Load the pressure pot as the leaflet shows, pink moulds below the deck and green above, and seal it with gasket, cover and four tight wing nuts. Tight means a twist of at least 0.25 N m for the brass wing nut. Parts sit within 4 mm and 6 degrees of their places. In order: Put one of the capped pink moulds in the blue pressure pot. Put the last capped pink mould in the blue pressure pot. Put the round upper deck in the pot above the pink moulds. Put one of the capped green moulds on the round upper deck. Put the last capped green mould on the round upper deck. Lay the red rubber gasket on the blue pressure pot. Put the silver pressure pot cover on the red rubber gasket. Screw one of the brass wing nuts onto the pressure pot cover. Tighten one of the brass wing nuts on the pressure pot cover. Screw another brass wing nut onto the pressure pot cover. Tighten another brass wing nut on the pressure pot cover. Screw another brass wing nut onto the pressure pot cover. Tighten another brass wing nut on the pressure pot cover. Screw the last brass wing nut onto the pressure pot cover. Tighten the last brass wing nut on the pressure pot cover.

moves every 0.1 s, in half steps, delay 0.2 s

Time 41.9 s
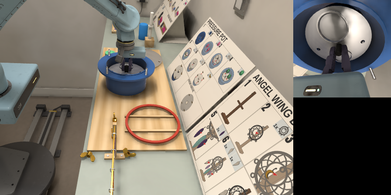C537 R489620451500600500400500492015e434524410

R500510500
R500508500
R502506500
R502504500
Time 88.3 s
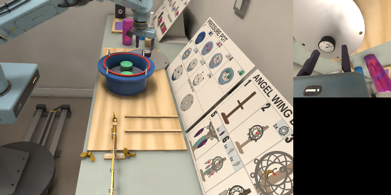C537 R501621511499600500404500527062e447547455

R508504497
R504506498
R500508498
hold
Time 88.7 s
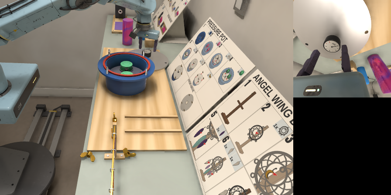C537 R505622510499600500404499527062e448550456

hold
R500502500
hold
hold
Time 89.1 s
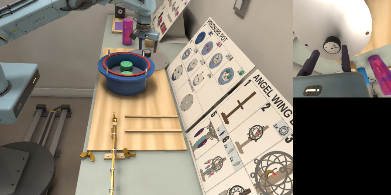C537 R505623510500600500404500527062e449550455

hold
R500502500
R500504500
R500508500
R500512500
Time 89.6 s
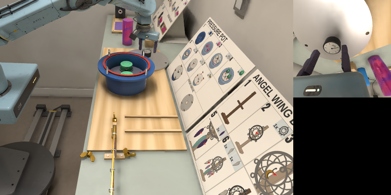C537 R505624510500600500404500527062e449550455

R500516500
R500518500
R500520500
R500520500
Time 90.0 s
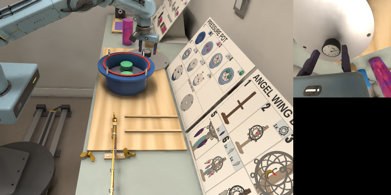C537 R505627510499600500404499527062e449551455

R500518502
R500514502
R500508500
R500506498
